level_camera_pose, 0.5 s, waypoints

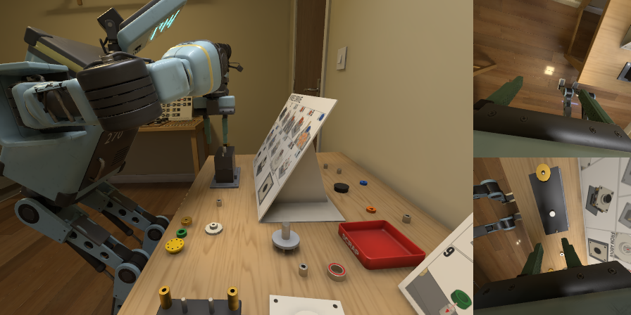R -64 144 636, -1 100 0, 100 1 -5, 37. L -63 49 1125, 0 100 0, -5 0 -100, 110. Base. Camera 297, -1 30 95, 100 5 0
R484536409499600500600501495037 L484512531500600500495500400110 B500500500

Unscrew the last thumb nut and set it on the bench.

R488537437500600500600500495037
